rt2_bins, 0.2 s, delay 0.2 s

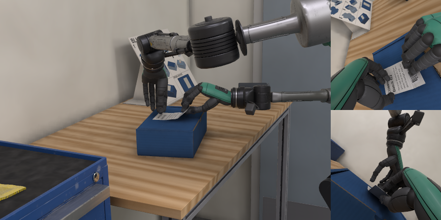R 528 168 102, 68 40 -61, 48 39 79, 0, tips 16 43 124, 21 54 125, 4 52 125, -12 49 121, -28 51 109. L 583 219 111, -9 10 -99, -64 76 14, 26, tips 15 -26 124, 21 -67 125, 4 -67 125, -13 -68 122, -28 -70 109. Base. Camera -387 1209 484, 67 -69 -26, -73 -69 -3

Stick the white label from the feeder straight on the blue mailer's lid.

0 128 129 129 128 128 128 255 128 118 132 128 135 131 128 132 131 128 128 128 128 128 128 128 127 121 128 128 128 186 128 128 128 128 128 128 128 128 128 128 128 128 128 128 128 128 128 128
